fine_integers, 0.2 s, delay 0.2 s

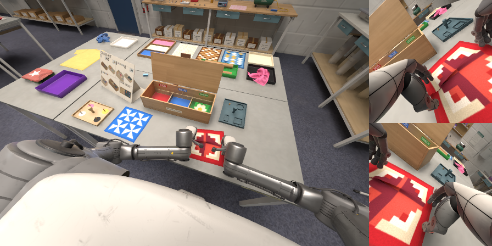R 497 -90 37, 0 -1 -100, 100 5 0, 51, tips 13 17 134, 25 84 136, 7 84 136, -12 85 131. L 489 109 37, 1 0 -100, -100 -4 -1, 51, tips 13 -17 134, 25 -84 135, 7 -85 135, -11 -85 131. Base. Head 20 54. Camera 123 25 742, 54 20 -82, 34 -94 0
49682,-8961,3652,21641,22676,-19,5114,1303,1695,13429,2474,8434,13588,663,8424,13563,-1174,8528,13147,48908,10914,3729,-22666,21711,-113,5102,1314,-1731,13375,2504,-8438,13529,665,-8467,13546,-1145,-8524,13141,0,0,0,3508,9507

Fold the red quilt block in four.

49815,-8892,4586,21640,22676,-11,5098,1337,1660,13455,2470,8442,13585,668,8435,13562,-1170,8535,13143,48986,10873,4625,-22668,21718,-105,5108,1334,-1722,13377,2500,-8445,13526,677,-8494,13535,-1140,-8584,13187,1,5,1,3507,9506
